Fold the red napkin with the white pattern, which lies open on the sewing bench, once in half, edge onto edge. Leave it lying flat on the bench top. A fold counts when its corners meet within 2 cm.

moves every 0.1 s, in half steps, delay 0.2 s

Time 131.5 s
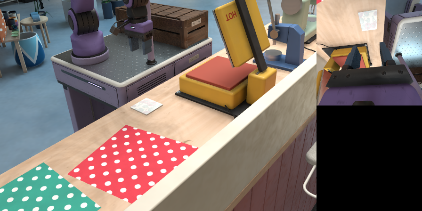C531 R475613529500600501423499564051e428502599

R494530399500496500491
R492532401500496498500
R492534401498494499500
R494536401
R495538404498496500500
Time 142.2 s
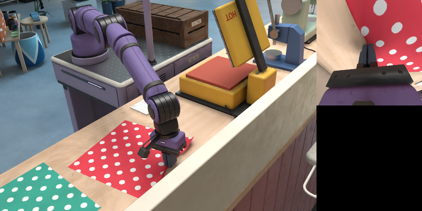C531 R496670445510599494416511553002e448583537

R495496505483500473500
R494496508483500473500
R494494508483500471500
R491494506483500471500
R491492506481500474500
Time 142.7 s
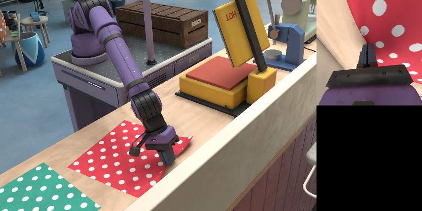C531 R495669446534592479423540549002e434570536

R492492508483500473500
R492494508483500473500
R486494510483500473500
R484492512483500473500
R477492514489500482500
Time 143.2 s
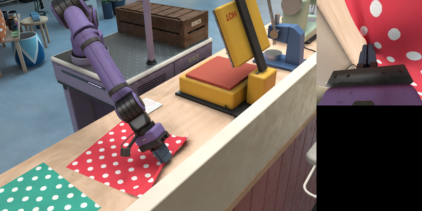C531 R493668447554576465436565541002e412570532

R474494519
R474494521
R470498520
R472498519
R472498519
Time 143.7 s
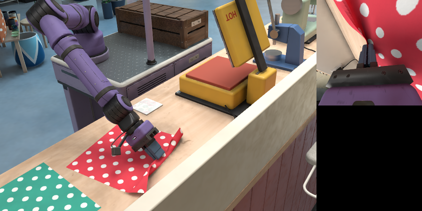C531 R487667452562568460443573537002e396571531

R474498519
R475498516
R486498512
R495498505
hold
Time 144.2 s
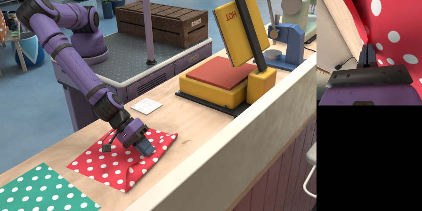C531 R480667456562568460443573537002e389569532

hold
hold
hold
R490496509
R477494516498500499500
R466492523
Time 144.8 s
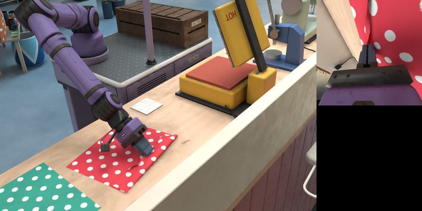C531 R479667456562568460443573537002e388569533

R459492526500500498500
R456490529
R450492533
R451492535
R450494533
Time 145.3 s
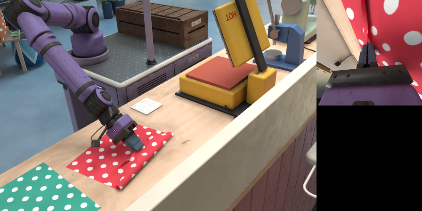C531 R469666463562567460444574536002e375566536

R450496533
R450496533
R448498533
R448500533
R452500532
